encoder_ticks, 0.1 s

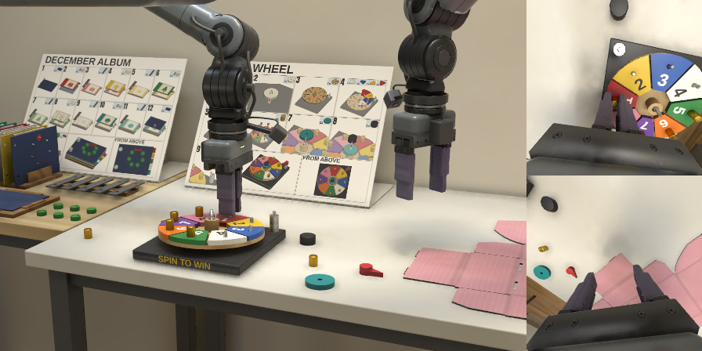R joints 95 56 -129 113 -56 -11 -96, 381 -322 112, 0 0 -100, 86 -52 0, 66. L joints 76 7 -116 97 -64 -17 -91, 340 0 55, 0 0 -100, -100 0 0, 13. Torso joints 598. Base. Camera -765 -542 421, 89 39 -24, 40 -92 -1
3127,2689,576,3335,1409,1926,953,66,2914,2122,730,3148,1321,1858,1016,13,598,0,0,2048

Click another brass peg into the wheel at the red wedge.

3128,2690,576,3336,1409,1926,953,66,2903,2119,720,3133,1333,1852,1004,0,598,0,0,2048
